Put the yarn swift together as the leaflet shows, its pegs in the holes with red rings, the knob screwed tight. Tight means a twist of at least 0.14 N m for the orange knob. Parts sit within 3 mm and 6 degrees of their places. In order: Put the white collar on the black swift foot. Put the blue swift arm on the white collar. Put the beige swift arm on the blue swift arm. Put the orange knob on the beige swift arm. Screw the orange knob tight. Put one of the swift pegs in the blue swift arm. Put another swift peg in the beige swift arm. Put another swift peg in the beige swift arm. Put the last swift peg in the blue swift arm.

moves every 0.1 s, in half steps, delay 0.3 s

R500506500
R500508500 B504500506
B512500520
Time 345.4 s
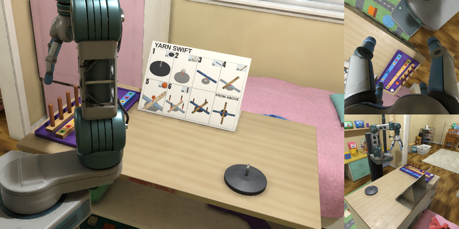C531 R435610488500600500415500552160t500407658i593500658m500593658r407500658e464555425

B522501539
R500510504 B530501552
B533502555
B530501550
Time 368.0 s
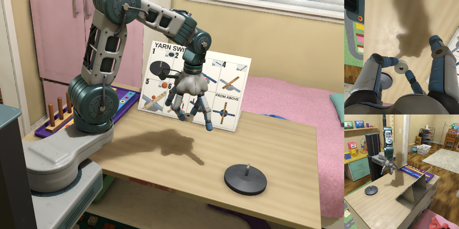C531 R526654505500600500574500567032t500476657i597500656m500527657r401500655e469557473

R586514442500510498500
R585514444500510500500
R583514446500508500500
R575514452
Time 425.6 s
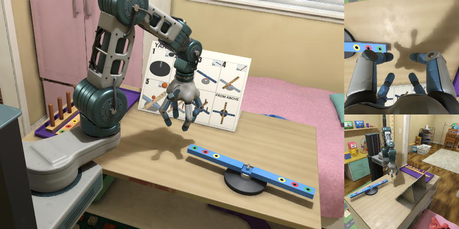C531 R516663512500600500465500594064t500459657i541500658m500541657r459500657e473557471

R420508564500496500500
R418508562
R416512562
R416516564500498502500
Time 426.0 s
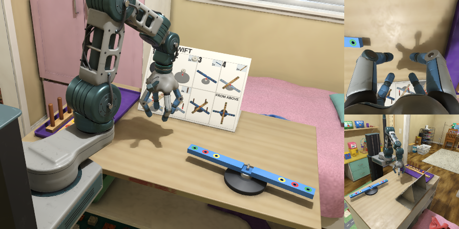C531 R498663525500600500464500593064t500459657i541500658m500541657r459500657e464557477

R418520566
R420522566500496500500
R422520568
R422518570502498500500
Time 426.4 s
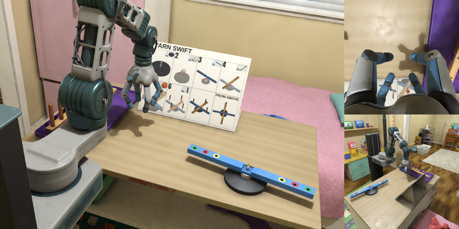C531 R480664539500600499462501593064t500459657i541500658m500541657r459500657e457558485

R424518570502498500500
R424518570502496500500
R422518572
R422520570500498500500
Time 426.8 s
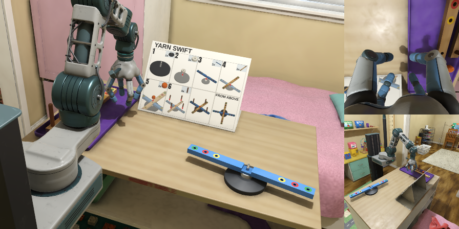C531 R464667554500600499461501592064t500459657i541500658m500541657r459500657e450561495

R428528562500498500500
R437538554
R449540545502498502500
R459540537
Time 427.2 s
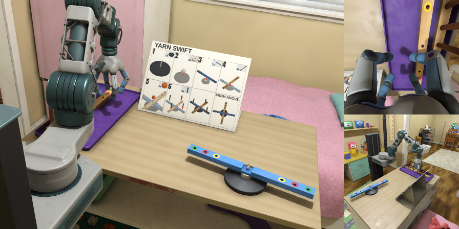C531 R447669569500600499459501591064t500459657i541500658m500541657r459500657e442567507

R471536527502498500500
R479530521
R490522514
R496518508
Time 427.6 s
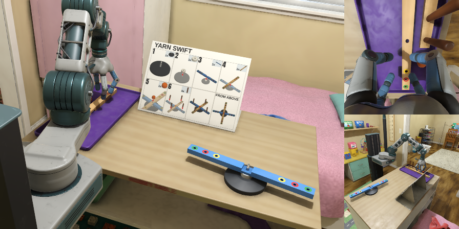C531 R437676578500600499458501591064t500459657i541500658m500541657r459500657e436574517

hold
hold
hold
R498518502
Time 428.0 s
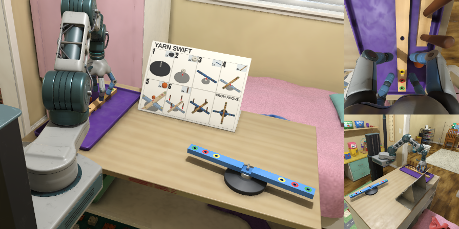C531 R434679581500600499458501591064t500459657i541500658m500541657r459500657e434577520

R498530504
R498536504502500500500
R500532502
R500522500
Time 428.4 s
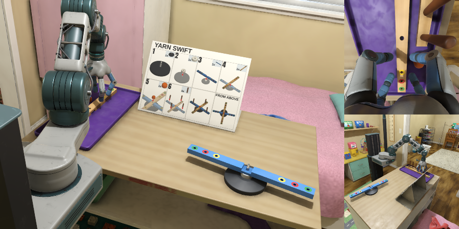C531 R434681581500600499457501591064t500459657i541500658m500541657r459500657e434578520

hold
hold
hold
R500508500
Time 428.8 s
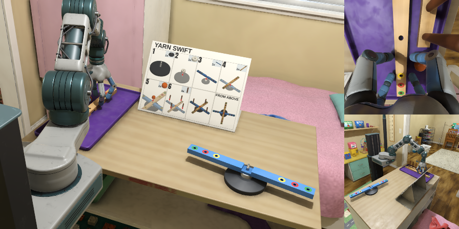C531 R434685582500600500458500591064t500459657i541500658m500541657r459500657e434580522

R500512500
R500516500
R500518500
R500518502
R498516502
R498516500
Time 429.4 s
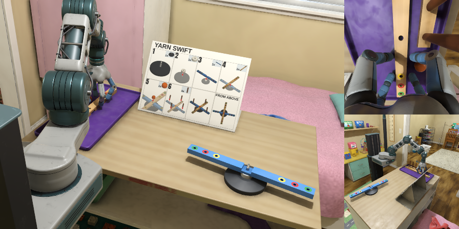C531 R434686582500600500458500591064t500459657i541500658m500541657r459500657e434581522

R498516498
hold
hold
hold
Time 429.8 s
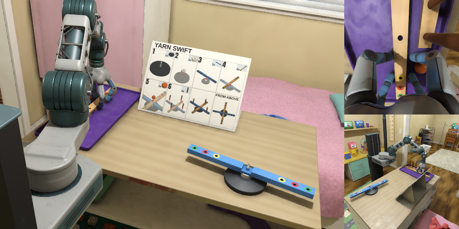C531 R434688582500600500458500591064t500459657i541500658m500541657r459500657e434582523

hold
R502510498t500505500i495500500m500495500r505500500
R504512498
Ri495500500
Rt500504500i495500500m500495500r505500500
Rt500504500i495500500m500495500
